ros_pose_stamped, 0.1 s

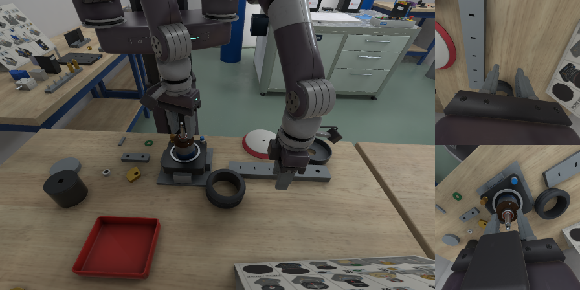R 410 -26 149, 0 0 -100, 65 76 0, 40. L 600 181 96, 0 0 -100, 93 -35 0, 36. Base. Camera 851 -71 499, -69 23 -68, 30 95 2
right_pose: {position: {x: 0.4098, y: -0.0265, z: 0.1491}, orientation: {x: 0.345, y: 0.938, z: 0.001, w: 0.002}}
right_gripper: {position: 0.0397}
left_pose: {position: {x: 0.6003, y: 0.1814, z: 0.0960}, orientation: {x: -0.823, y: -0.568, z: -0.001, w: 0.000}}
left_gripper: {position: 0.0361}
base: {forward: 0.0000, left: 0.0000, turn_left: 0.000}

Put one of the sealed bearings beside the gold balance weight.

right_pose: {position: {x: 0.4106, y: -0.0273, z: 0.1463}, orientation: {x: 0.345, y: 0.938, z: 0.001, w: 0.002}}
right_gripper: {position: 0.0357}
left_pose: {position: {x: 0.6002, y: 0.1816, z: 0.0960}, orientation: {x: -0.823, y: -0.568, z: -0.001, w: 0.000}}
base: {forward: 0.0003, left: 0.0000, turn_left: 0.000}
